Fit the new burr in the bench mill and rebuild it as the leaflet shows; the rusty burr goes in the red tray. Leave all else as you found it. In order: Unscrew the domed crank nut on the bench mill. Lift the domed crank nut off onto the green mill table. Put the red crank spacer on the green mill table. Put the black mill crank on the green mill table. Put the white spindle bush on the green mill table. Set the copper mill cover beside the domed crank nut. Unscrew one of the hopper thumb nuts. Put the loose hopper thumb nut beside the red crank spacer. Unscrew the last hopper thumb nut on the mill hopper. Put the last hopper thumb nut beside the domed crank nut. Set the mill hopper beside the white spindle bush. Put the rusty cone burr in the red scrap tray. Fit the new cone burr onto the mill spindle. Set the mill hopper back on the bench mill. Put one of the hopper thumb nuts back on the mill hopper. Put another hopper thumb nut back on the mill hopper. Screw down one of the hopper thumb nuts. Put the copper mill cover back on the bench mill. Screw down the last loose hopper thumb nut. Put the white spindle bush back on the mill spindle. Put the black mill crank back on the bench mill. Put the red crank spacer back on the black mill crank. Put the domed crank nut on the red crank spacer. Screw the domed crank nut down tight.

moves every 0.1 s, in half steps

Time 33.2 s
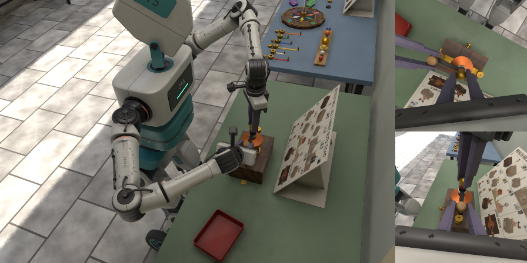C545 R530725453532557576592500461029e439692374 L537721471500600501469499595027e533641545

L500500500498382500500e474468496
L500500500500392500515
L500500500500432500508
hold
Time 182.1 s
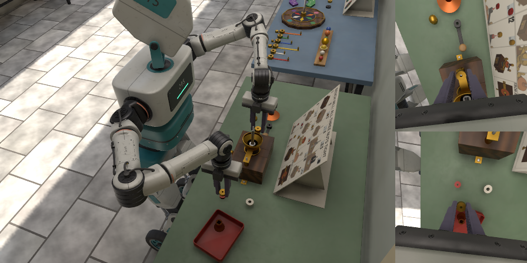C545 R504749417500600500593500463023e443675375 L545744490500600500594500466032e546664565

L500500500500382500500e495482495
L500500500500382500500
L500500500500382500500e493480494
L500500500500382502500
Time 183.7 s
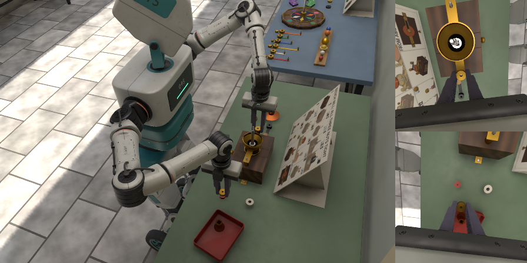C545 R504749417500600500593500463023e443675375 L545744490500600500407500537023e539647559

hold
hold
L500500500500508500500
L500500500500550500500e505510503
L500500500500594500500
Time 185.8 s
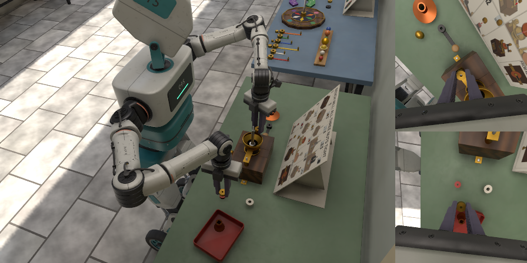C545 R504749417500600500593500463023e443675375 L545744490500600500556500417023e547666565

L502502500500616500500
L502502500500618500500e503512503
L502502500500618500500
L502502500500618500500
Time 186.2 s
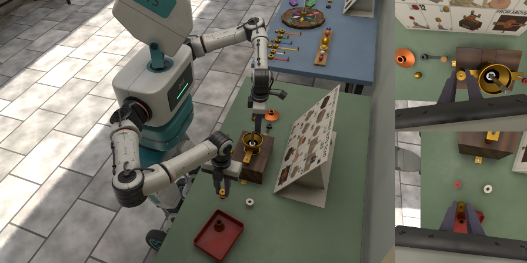C545 R504749417500600500593500463023e443675375 L545744490500600500471500404023e548669565

L502502500500618500500e502510500
L502502500500610500514
L502502500500568500509
L502502500500524500500
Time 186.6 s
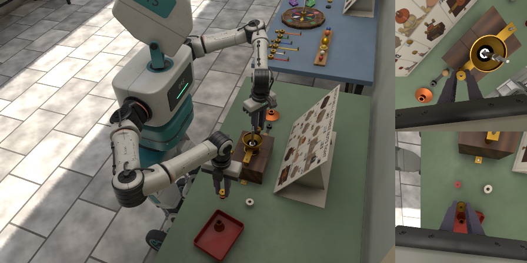C545 R504749417500600500593500463023e443675375 L545744490500600500414500448023e548672565

hold
L498500500500492500500
L498498500500450500500e498490500
L498500500500406500500
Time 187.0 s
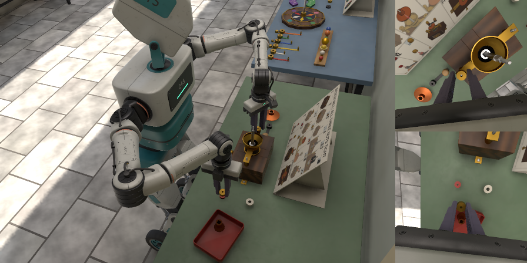C545 R504749417500600500593500463023e443675375 L545744490500600500422500437032e548671565

L500500500500386500500e498488501
L500500500500382500500
L500500500500382500500e496484499
L500500500500382500500
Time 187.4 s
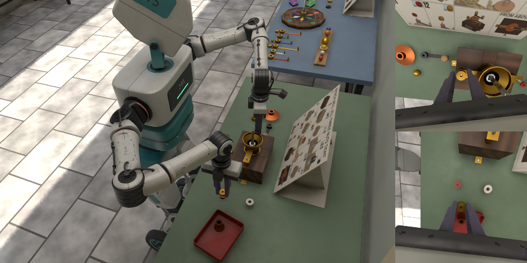C545 R504749417500600500593500463023e443675375 L545744490500600500499500400032e547668565

L500500500500382500500
L500500500500382500500e497484497
L500500500500382500500
L498498500500382500500e495480497
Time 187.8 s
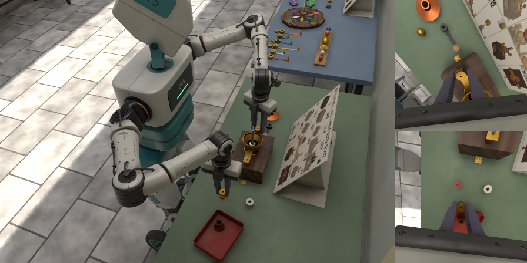C545 R504749417500600500593500463023e443675375 L545744490500600500578500437032e547665565

L500500500500382500500
L500500500500382500500
L500500500500382500500e495482497
L500500500500382500500
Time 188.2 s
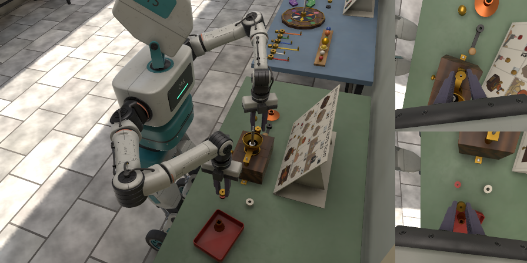C545 R504749417500600500593500463023e443675375 L545744490500600500598500522032e545662564

L500500500500382500500e493480496
L500500500500382500500
L500498500500382500500e493478496
L500500500500382502500
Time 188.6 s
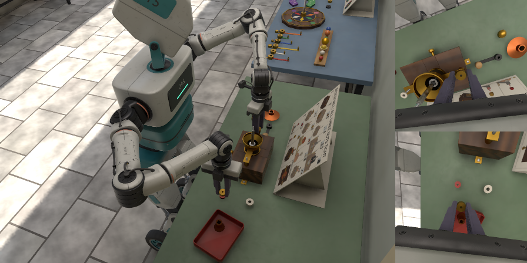C545 R504749417500600500593500463023e443675375 L545744490500600500544499590032e544657563

L500500500500384500500e491478494
L500500500500384500500
L500500500500382500500e487472493
L500500500500382500500
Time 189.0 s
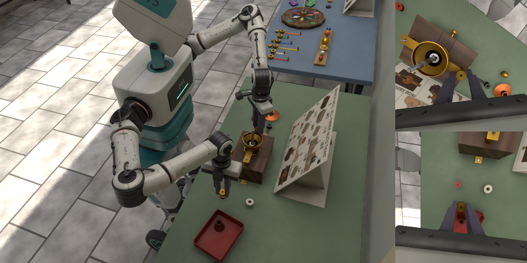C545 R504749417500600500593500463023e443675375 L545744490500600501458499591032e542652561

L498500500500382500500
L500500500498390500481e485474492
L500500500498432500500
L500498500500476500500
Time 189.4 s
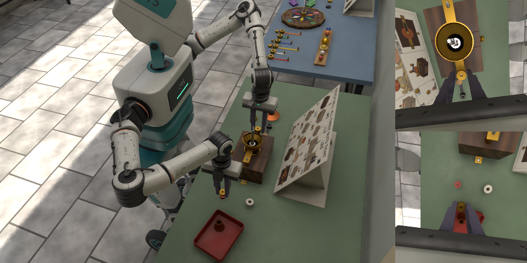C545 R504749417500600500593500463023e443675375 L545744490500600500408500538030e539647559

hold
hold
hold
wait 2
L500500500500550500500
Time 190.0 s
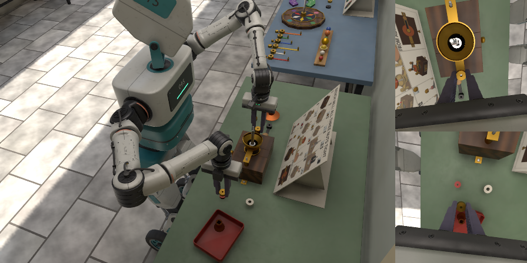C545 R504749417500600500593500463023e443675375 L545744490500600500407500537023e539647559

L500500500500600500500
L500500500500618500500e512524509
L500500500500618500500
L500500500500618500500
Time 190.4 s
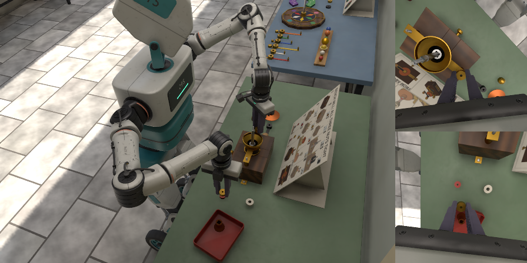C545 R504749417500600500593500463023e443675375 L545744490500600500464500593023e542653561

L500500500500618500500e510522509
L500500500500618500500
L500500500500618500500e509522506
L500500500500618500500
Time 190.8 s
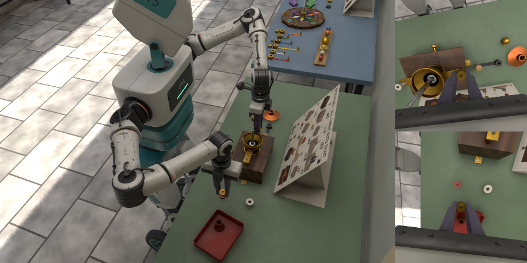C545 R505749417500600500593500463023e443675375 L545744490500600500550500587023e544658563

L500500500500618500500e505514505
L500500500500616500500
L500500500500618500500
L500500500500618500500e505518503
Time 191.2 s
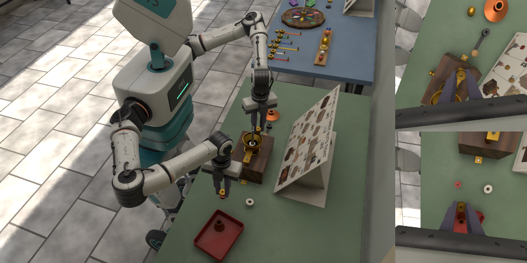C545 R504749417500600500593500463023e443675375 L545744490500600500599500515023e546662564

L500500500500618500500
L502500500500618500500e503512503
L502500500500618500500
L502500500500618500500
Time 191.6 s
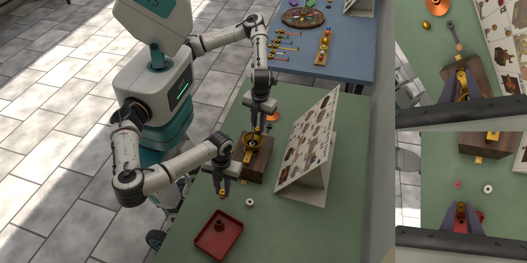C545 R504749417500600500593500463023e443675375 L545744490500600500574500432023e547666564

L502500500500618500500e503514503
L502500500500618500500
L502500500500618500500e502510499
L502500500500618500500
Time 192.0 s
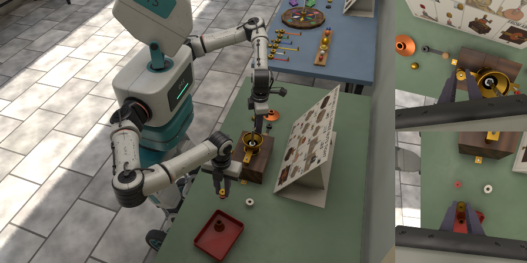C545 R504749417500600500593500463023e443675375 L545744490500600500493500400023e547669565

L502500500500618500500
L502500500500616500500e502510500
L502500500500608500514
L502500500500568500509
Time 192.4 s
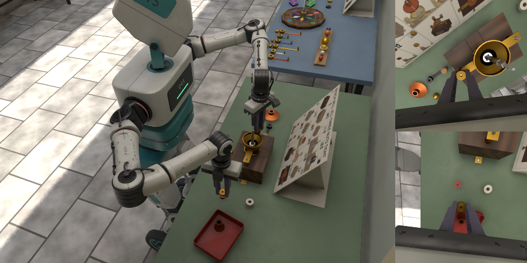C545 R504749417500600500593500463023e443675375 L545744490500600500419500441023e548672565

L502500500500524500500
L502500500500504500500
hold
hold
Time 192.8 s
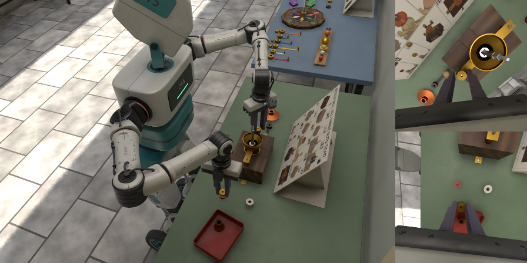C545 R505749417500600500593500463023e443675375 L545744490500600500413500450032e548672565

L498500500500492500500
L498500500500450500500e499490498
L498500500500406500500
L500500500500386500500
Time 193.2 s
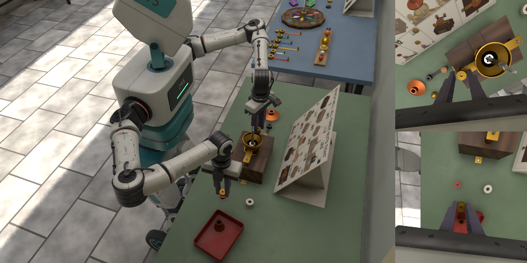C545 R504749417500600500593500463023e443675375 L545744490500600500437500422032e548671565

L500500500500382500500e497486497
L500500500500382500500
L500500500500382500500e497484497
L500500500500382500500
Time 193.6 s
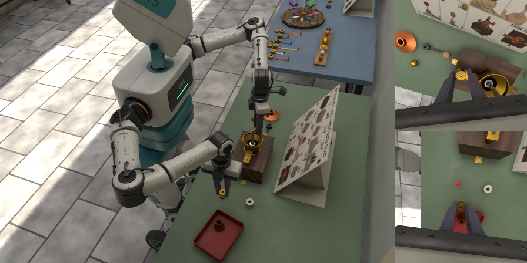C545 R504749417500600500593500463023e443675375 L545744490500600500522500402032e547668565

L500498500500382500500e496484499
L500500500500382500500
L500500500500382500500e495482495
L500500500500382500500
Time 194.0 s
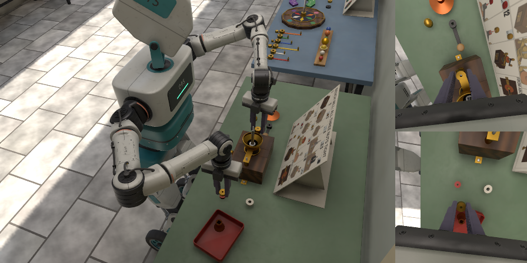C545 R504749417500600500593500463023e443675375 L545744490500600500590500456032e546664564

L500498500500382500500
L500500500500382500500e495482497
L500500500500382500500
L500500500500382502500e493480496
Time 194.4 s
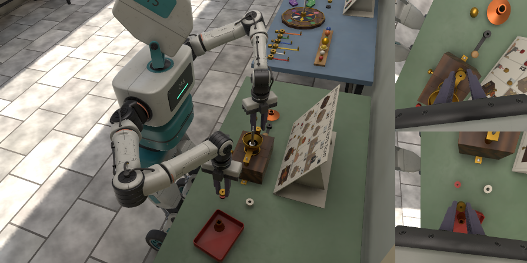C545 R504749417500600500593500463023e443675375 L545744490501600500590499543032e545661564

L500500500500382502500
L500498500500382500500
L500500500500384500500e491478494
L500500500500384500500
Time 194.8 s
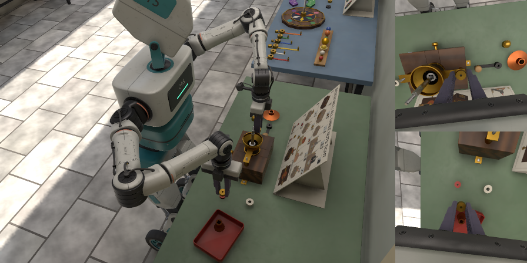C545 R504749417500600500593500463023e443675375 L545744490500600500523500597032e544656563

L500498500500382500500
L500498500500382500500e490474491
L498500500500382500500
L500500500500382500500e486472490
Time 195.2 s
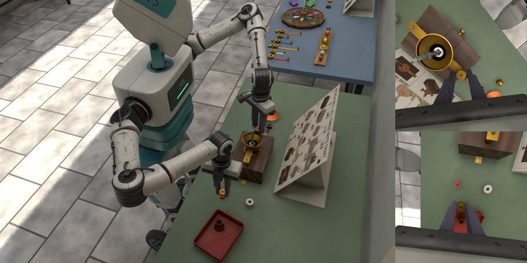C545 R505749417500600500593500463023e443675375 L545744490500600500439500579032e541651561

L500500500500390500481
L500498500500432500500
hold
L500502500500498500500
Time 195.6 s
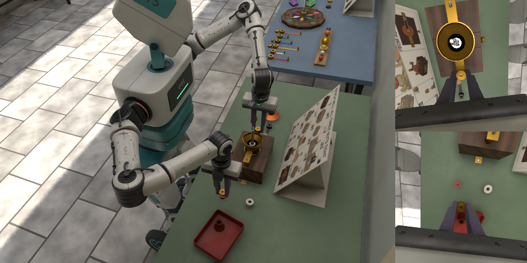C545 R504749417500600500593500463023e443675375 L545744490500600500407500537023e539648559

hold
hold
L500502500500508500500
L500502500500544500500
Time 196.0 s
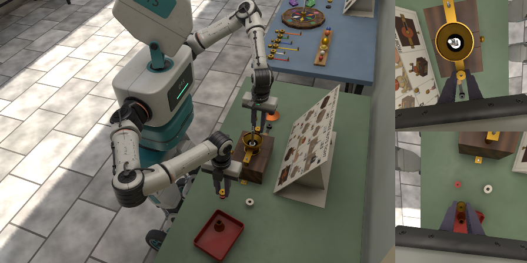C545 R504749417500600500593500463023e443675375 L545744490500600501410500544023e540648559

L500502500500584500500e510518509
L500502500498604500500
L500502500500608500500e512522511
L500502500500608500500
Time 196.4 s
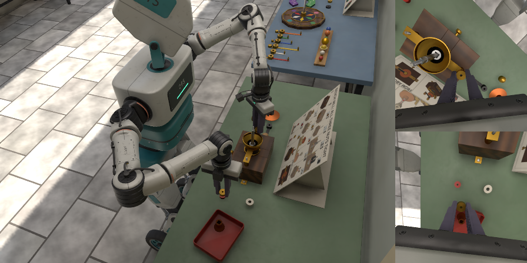C545 R504749417500600500593500463023e443675375 L545744490500600500466500594023e542653561

L500502500500608500500e508520508
L500502500500606500500
L500502500500606500500
L500502500500608500500e507520504
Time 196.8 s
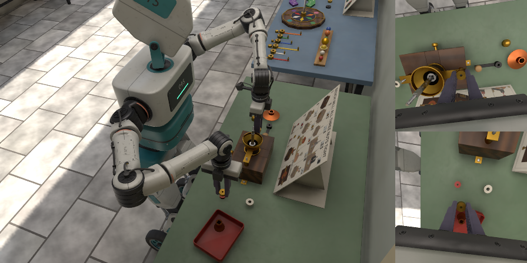C545 R504749417500600500593500463023e443675375 L545744490500600500545500589023e544658563

L500502500500608500500
L500502500500606500500e505516503
L500502500500606500500
L500502502500608500500
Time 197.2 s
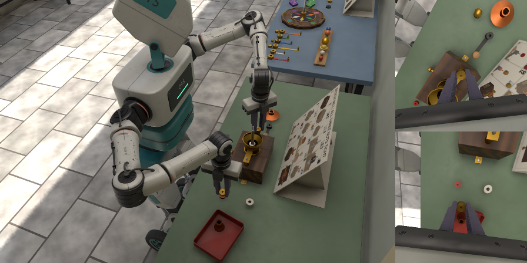C545 R504749417500600500593500463023e443675375 L545744490500600500596500529023e545661564

L500502502500608500500e506516501
L500502502500606500500
L502502500500606500500
L502502500500608500500e502510500
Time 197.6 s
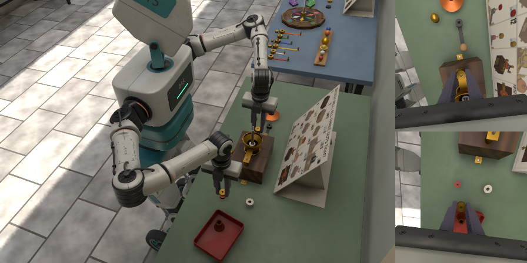C545 R504749417500600500593500463023e443675375 L545744490500600500587500450023e547665565

L502502500500606500500
L502502500500598500500
L502502500500588500500
L502502500500578498500e502506500
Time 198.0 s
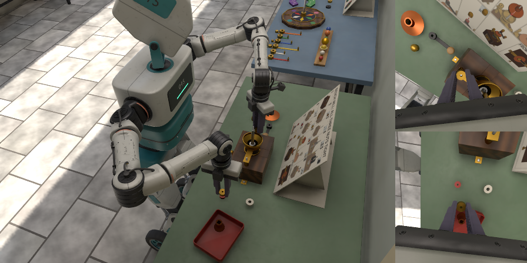C545 R504749417500600500593500463023e443675375 L545744490499600500535500406023e547668565

L500502500500570498500
L500502500500562500500
L498502500500552500500
L500502500500530500500
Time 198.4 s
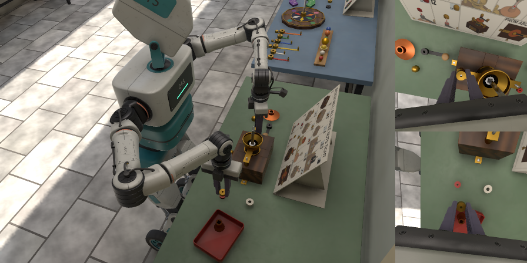C545 R504749417500600500593500463023e443675375 L545744490500600500496500400025e548669565

hold
hold
L500502500500502500514
L500502500500502500507
